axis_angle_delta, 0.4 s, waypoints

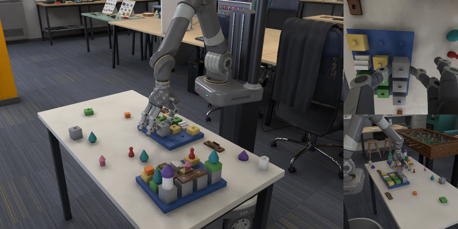R 462 252 82, 0 0 -100, 96 28 0, 38, tips 0 -32 175, 30 94 177, 0 29 178, -30 96 176. Base. Camera 854 1399 684, -32 -85 -42, -94 35 0

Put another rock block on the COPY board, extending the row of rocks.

position: 0.0 0.0 -0.6; rotation: 0.12 -0.28 -0.95 0.2; gripper: 2.4; thumb: 0.0 1.3 -0.4; index: 0.0 0.1 0.0; middle: 0.0 -2.0 -0.7; ring: 0.0 0.0 0.0
base: 0.0 0.0 0.0
